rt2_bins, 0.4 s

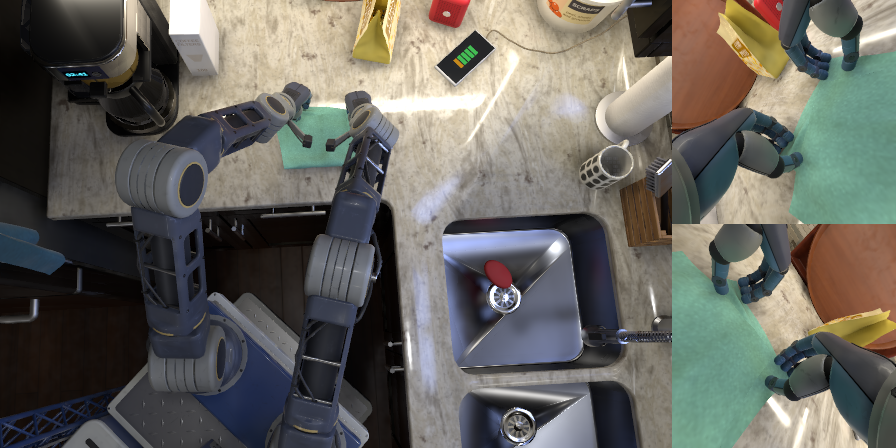R 792 258 926, 1 1 -100, 61 80 1, 18, tips 13 26 104, 18 56 105, 3 57 105, -10 55 102. L 725 359 926, 1 0 -100, -96 -29 -1, 18, tips 12 -25 103, 18 -55 104, 4 -56 104, -10 -54 102. Camera 414 -28 2110, 14 13 -98, 67 -75 0

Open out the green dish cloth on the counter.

0 126 125 127 128 128 128 255 128 133 127 128 125 127 128 125 128 128 126 128 125 128 128 128 128 128 255 128 123 127 128 131 127 128 130 128 128 129 128
